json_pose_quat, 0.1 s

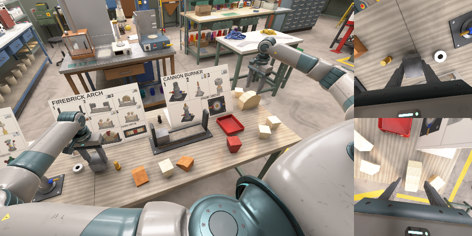R 651 -445 134, -1 0 -100, 100 0 -1, 78. L 599 504 45, 0 0 -100, 32 95 0, 56. Base. Camera 51 313 693, 68 -28 -68, -41 -91 -4
{"right": {"position": [0.651, -0.445, 0.134], "rotation": [0.002, -0.708, -0.706, 0.001], "gripper": 0.078}, "left": {"position": [0.599, 0.504, 0.045], "rotation": [0.002, -0.163, -0.987, -0.001], "gripper": 0.056}, "base": [0.000, 0.000, 0.000]}

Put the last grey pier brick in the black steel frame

{"left": {"position": [0.594, 0.493, 0.102], "rotation": [-0.002, -0.202, -0.979, 0.001], "gripper": 0.046}}
